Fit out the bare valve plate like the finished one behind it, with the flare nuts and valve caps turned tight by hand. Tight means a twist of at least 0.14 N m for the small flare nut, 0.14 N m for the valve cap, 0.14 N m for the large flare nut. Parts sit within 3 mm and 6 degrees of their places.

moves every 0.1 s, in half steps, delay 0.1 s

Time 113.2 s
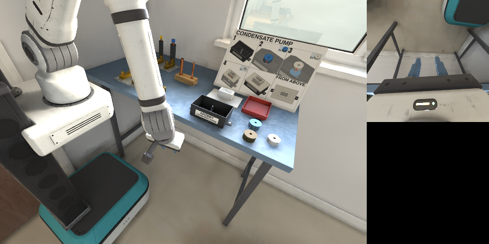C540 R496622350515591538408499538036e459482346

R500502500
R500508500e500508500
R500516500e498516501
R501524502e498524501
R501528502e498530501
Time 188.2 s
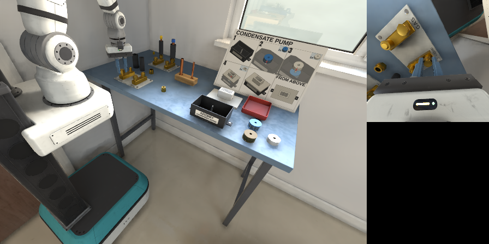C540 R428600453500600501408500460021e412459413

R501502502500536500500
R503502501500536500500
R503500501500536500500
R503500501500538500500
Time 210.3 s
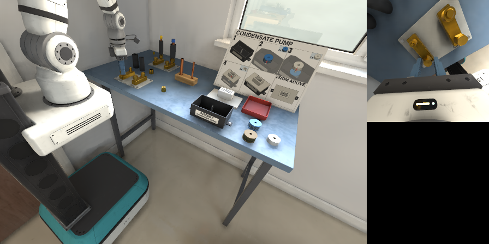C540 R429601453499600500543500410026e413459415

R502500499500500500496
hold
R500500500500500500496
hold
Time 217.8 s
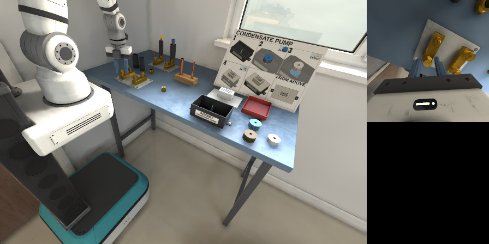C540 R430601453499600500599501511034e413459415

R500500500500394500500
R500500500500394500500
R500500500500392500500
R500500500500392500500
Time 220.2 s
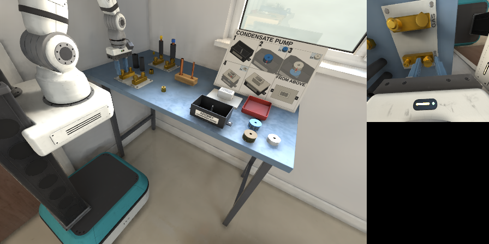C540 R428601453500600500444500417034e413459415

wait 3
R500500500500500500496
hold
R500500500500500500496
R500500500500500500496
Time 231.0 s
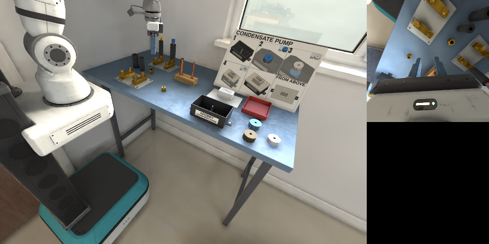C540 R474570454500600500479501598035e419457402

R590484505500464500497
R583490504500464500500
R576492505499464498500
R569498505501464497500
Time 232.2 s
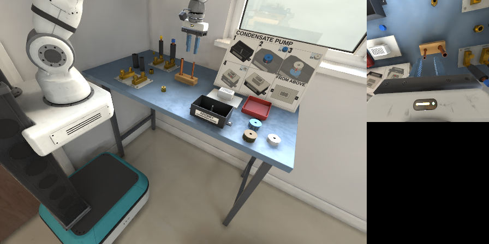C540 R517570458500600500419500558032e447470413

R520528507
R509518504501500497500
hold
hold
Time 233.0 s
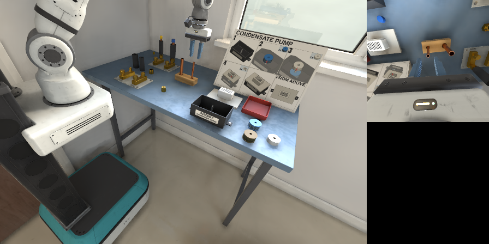C540 R520576459501600500418501557028e450473415

R495536496501500502495
R498540497
R497540499
R499538498
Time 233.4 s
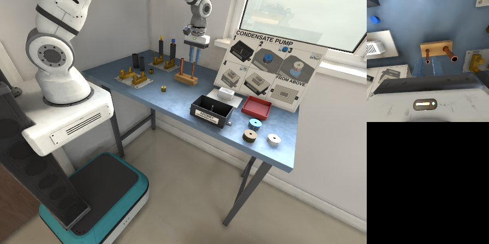C540 R519583458500600500418500557023e453475416

R499532498
R501524497
R499516498500500500503
R499508498
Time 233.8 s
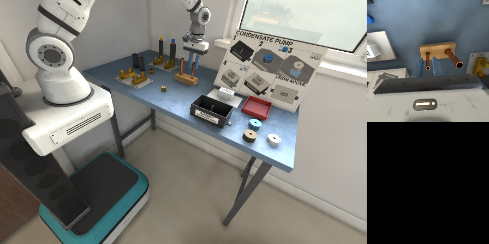C540 R519589458500600500418500557023e455476417

hold
R500500500500500500496
hold
hold
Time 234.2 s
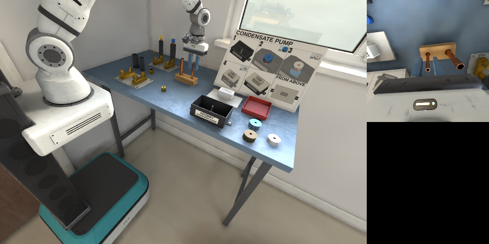C540 R519589458500600500418500557022e455477417

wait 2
R502498503
R503498505500500500497
hold
R501500502500500500497
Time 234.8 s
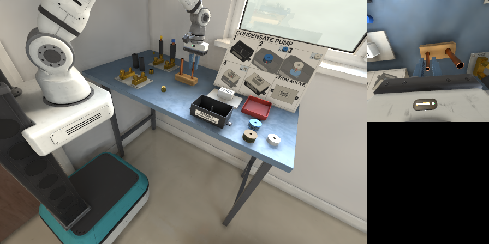C540 R519589458500600500418500557019e455477418

R500500500
R500500500500500500497
hold
R499500498500500500497
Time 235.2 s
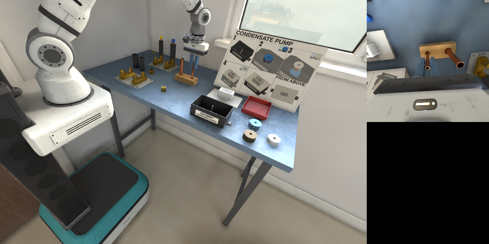C540 R519589458500600500418500557013e455477418

hold
R500500500500500500497
hold
hold
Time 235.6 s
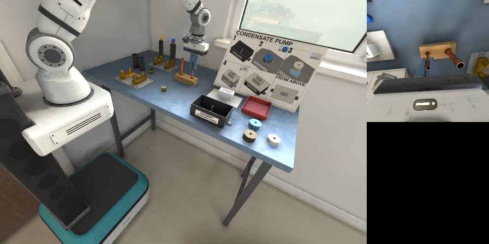C540 R519589458500600500418500557009e455477418

hold
R500496500
R500492500
R500488500
R500486500
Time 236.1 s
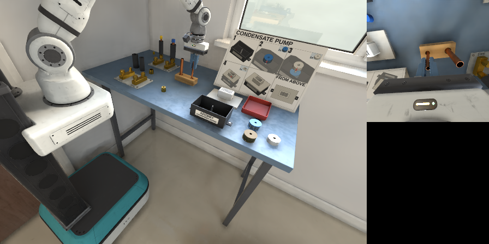C540 R519588458500600500418500557008e455477417

R500484500
R500482500
R499478498
R499476498
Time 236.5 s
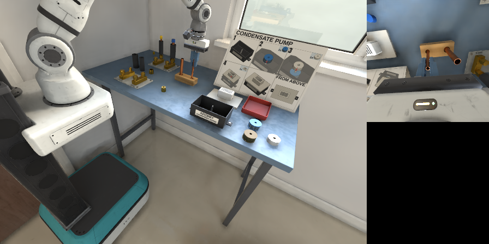C540 R519584458500600500418500557008e453475417

R499472498
R502468499
R503462501
R498456501
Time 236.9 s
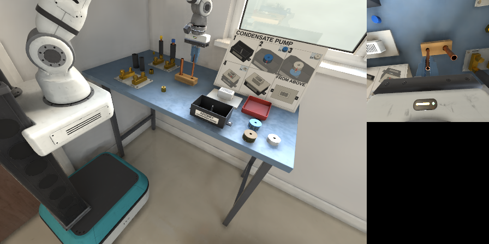C540 R520577458500600500418500557008e451473415

R484452495
R465452487
R443466477
R430484473
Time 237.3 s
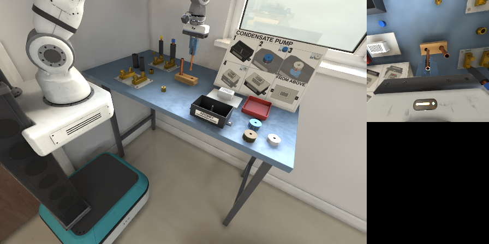C540 R511569455501600500418500557008e444468411

R425492473
R424492479
R423490486
R420490492
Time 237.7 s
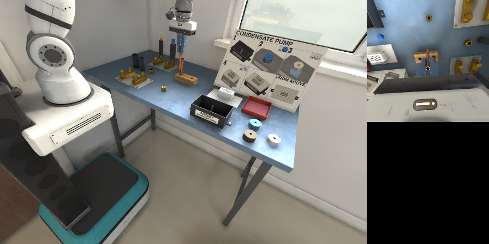C540 R497568452501600500418500557008e432461406

R420494501
R422500512
R425502517
R427502520
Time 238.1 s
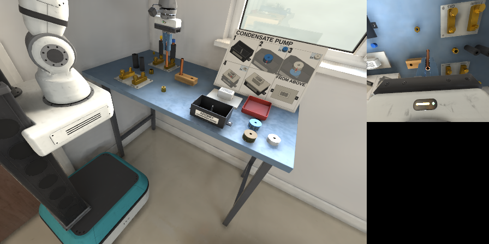C540 R479567454501600500418501557008e422458402

R426504519
R424506520
R423504518
R420500517
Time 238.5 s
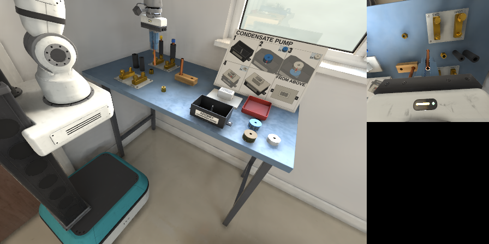C540 R466568457501600500418501557008e415456400

R423500518
R423500518
R424502520
R424506520
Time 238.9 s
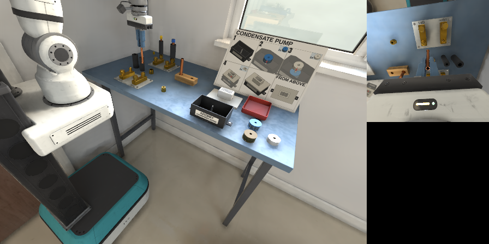C540 R448568462501600500418501557008e409455398

R431516520
R443524521
R457522517
R470514512
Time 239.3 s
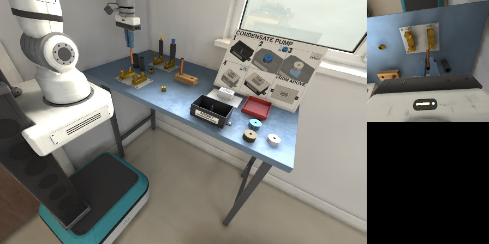C540 R438572465501600500418501557008e407455399

R484506504
hold
hold
hold
R500504500
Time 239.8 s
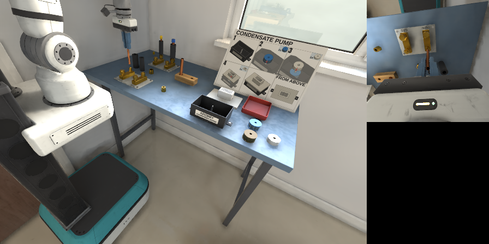C540 R435573466500600500418500557008e407455400

R500508500
R501514502498500501500
R501516502
R501512502
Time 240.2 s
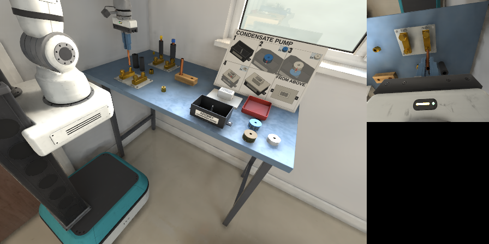C540 R436575466500600500418500557008e408455402

R500508500
hold
hold
hold
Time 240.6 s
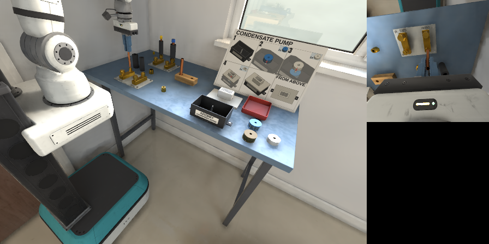C540 R436577466500600500418500557008e408456403

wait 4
R501500497
hold
hold
R500502500
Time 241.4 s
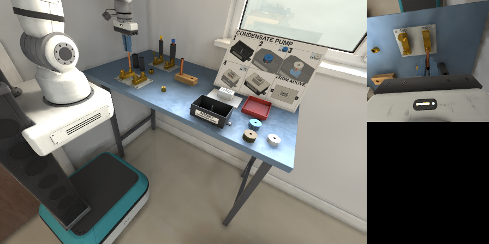C540 R436577466500600500418500557008e408455403

hold
R500502500
hold
R498502501
hold
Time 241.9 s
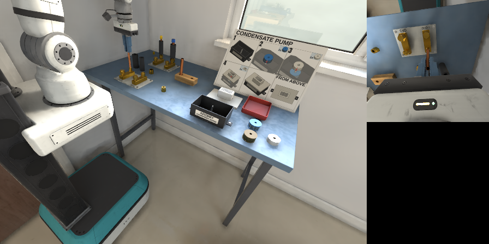C540 R436577466500600500418500557008e409456403

R499502498
hold
R502502499
hold
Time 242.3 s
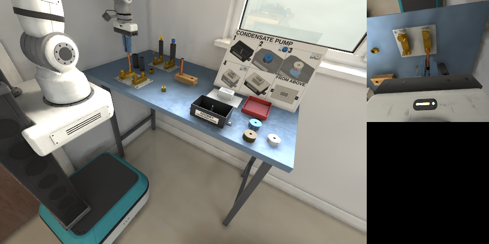C540 R436578466500600500418500557008e409456403

R500502500
R498502501
hold
R500502500
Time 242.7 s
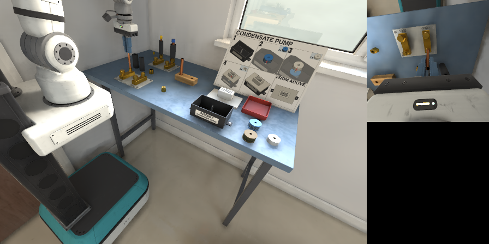C540 R436578466500600500418500557008e409456404

hold
R500502500
R498502501
R500502500
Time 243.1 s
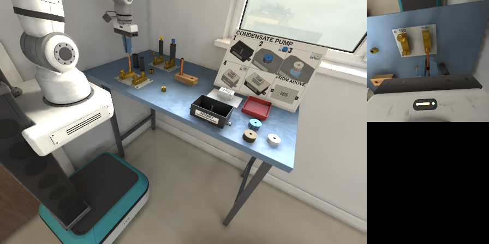C540 R436579466500600500418500557008e409456404

R500502500
hold
R500500500
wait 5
R500500500500500500503
hold
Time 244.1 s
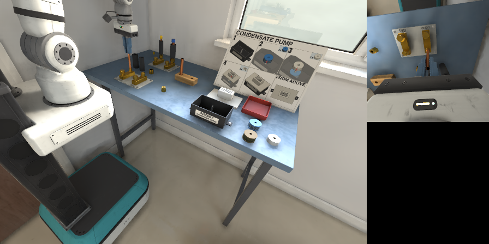C540 R436579466500600500418500557009e409456404

R500500500500500500519
hold
hold
hold
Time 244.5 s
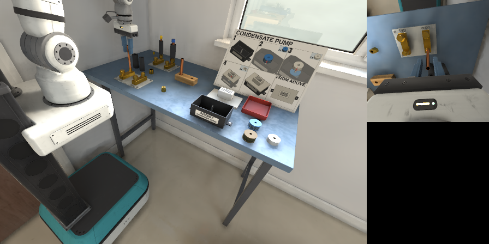C540 R436579466500600500418500557027e409456404

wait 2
R500478500
R502456499
R506434499
R514428497497498499504
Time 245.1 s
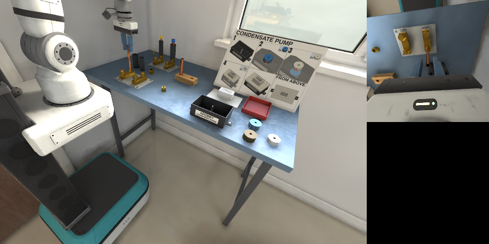C540 R436573466500600500418500557027e407455399

R528446484492488502500
R540474469487476505500
R551496460483472507500
R558504456483470507500
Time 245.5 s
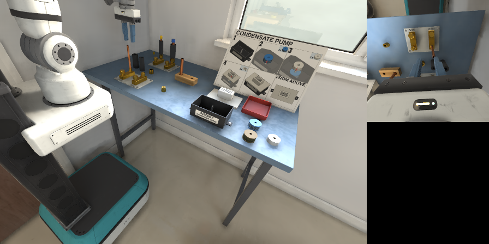C540 R442564462498600494412501547031e407454397

R565508452482470505500
R568510450484470504500
R566514454482472505505
R561516457482472505503
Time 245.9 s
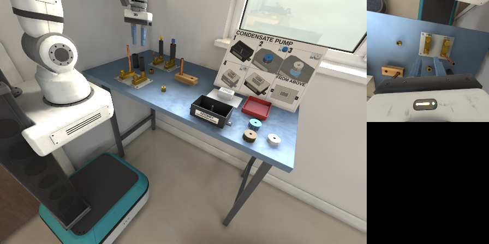C540 R455565452496598482404501528031e413456401

R554520461483470503500
R548524464484470500500
R543530467485470497500
R540534469485470497503
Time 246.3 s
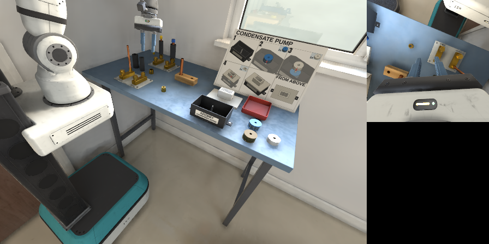C540 R466570443499595470400501507034e419458406

R538536470485470497500
R541538470483470498500
R542540469483470498500
R542540469485470497500
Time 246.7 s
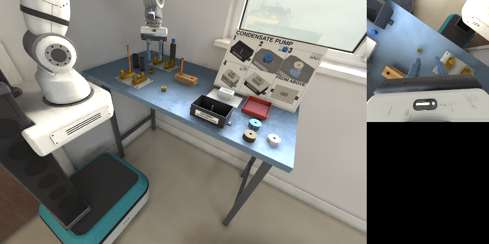C540 R474578437508591460401502485037e426461412

R537544472486474496500
R531552478489478497500
R523562485493486499500
R516566488
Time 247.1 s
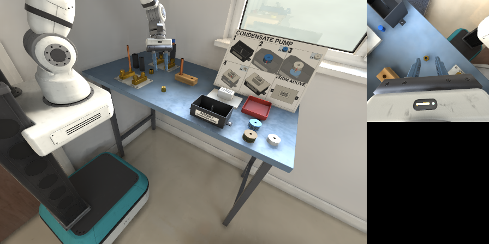C540 R482588432516587454405501468037e433465418

R509556492
R504540495
R501518497
R501506497
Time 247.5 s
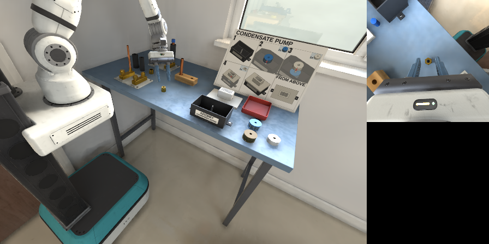C540 R483598430517587453406501467037e438469422

hold
hold
R498506501500500500503
R498516501500500500497
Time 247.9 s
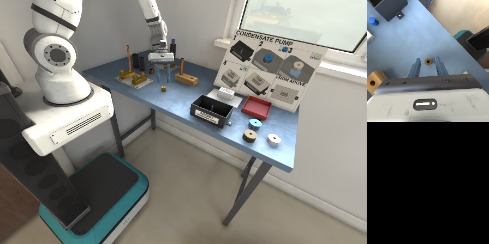C540 R483599430517587454406501467037e439469422

R498524501
R500528500
R500528500500500500497
R500528500
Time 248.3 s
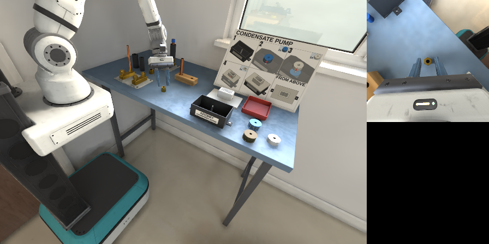C540 R483605430517587454406501467031e442472425

R498522501
R497514499
hold
hold
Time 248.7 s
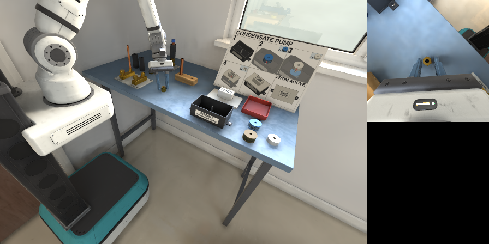C540 R483608430517587454406501467031e443474427

hold
R503502498
R506504499500500500497
hold
hold
